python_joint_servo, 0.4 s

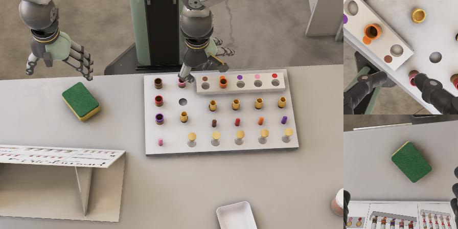R joints -34 142 36 124 -57 27 73, 450 -250 1076, 0 0 -100, 0 100 0, 126, tips 0 -75 145, 23 74 147, 0 74 147, -23 74 147. L joints 116 23 -115 121 -68 15 -45, 422 99 996, -3 4 -100, 65 -76 -5, 33, tips 0 26 145, 23 -100 131, 0 -25 146, -23 -100 131. Torso joints 764. Base. Camera 1197 31 2255, -46 0 -89, 3 100 -2
right.servo_j([-0.589, 2.478, 0.626, 2.159, -0.988, 0.477, 1.277])
right.gripper.move(0.126)
right.move_thumb(0.000, -0.075, 0.145)
right.move_index(0.023, 0.074, 0.147)
right.move_middle(0.000, 0.074, 0.147)
right.move_ring(-0.023, 0.074, 0.147)
left.servo_j([2.020, 0.407, -2.010, 2.106, -1.189, 0.260, -0.784])
left.gripper.move(0.033)
left.move_thumb(0.000, 0.026, 0.145)
left.move_index(0.023, -0.100, 0.131)
left.move_middle(0.000, -0.025, 0.146)
left.move_ring(-0.023, -0.100, 0.131)
torso.move(0.764)
base.move(0.000, 0.000, 0.000)

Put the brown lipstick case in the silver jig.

right.servo_j([-0.586, 2.477, 0.627, 2.159, -0.989, 0.480, 1.277])
left.servo_j([1.960, 0.183, -1.968, 1.975, -1.161, 0.265, -0.672])
left.move_index(0.023, -0.102, 0.130)
left.move_middle(0.000, -0.024, 0.146)
left.move_ring(-0.023, -0.102, 0.130)
torso.move(0.763)
